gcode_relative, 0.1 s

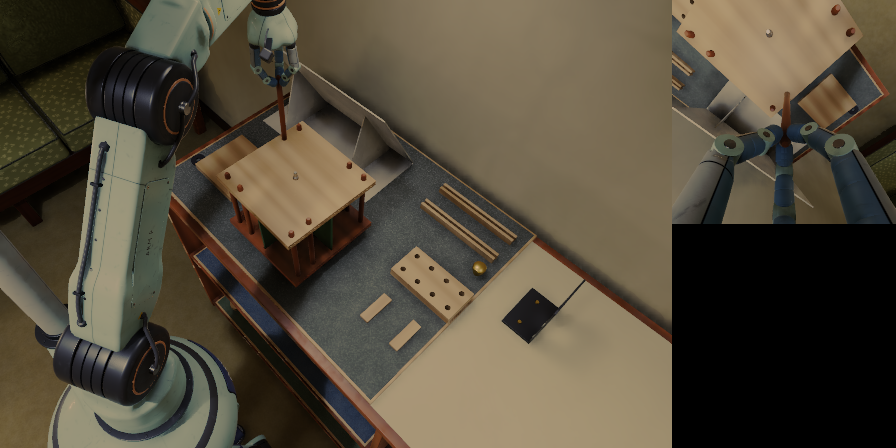R 520 252 1223, 0 -3 -100, -27 96 -3, 7, tips 0 -10 148, 10 6 147, -10 6 147. Base. Camera 62 -398 1876, 38 40 -83, 73 -69 0

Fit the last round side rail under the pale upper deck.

G91 G1 X-1.4 Y-0.1 Z-9.2 A0.0 B0.0 C0.0 S0.0
